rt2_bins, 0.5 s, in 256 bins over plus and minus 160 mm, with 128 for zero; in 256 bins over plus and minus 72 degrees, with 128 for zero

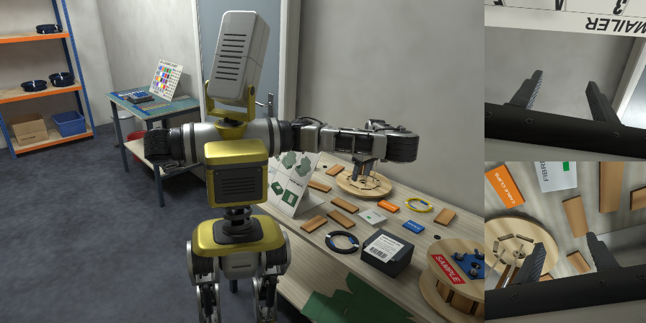R 159 -511 955, 13 7 -99, -43 90 0, 61. L 321 -222 1128, 50 -87 0, 85 49 16, 65. Base. Camera -932 86 1620, 88 -11 -46, -13 -99 -2

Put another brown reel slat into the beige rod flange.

0 126 131 117 128 128 130 113 141 132 138 143 102 126 97 128 128 128
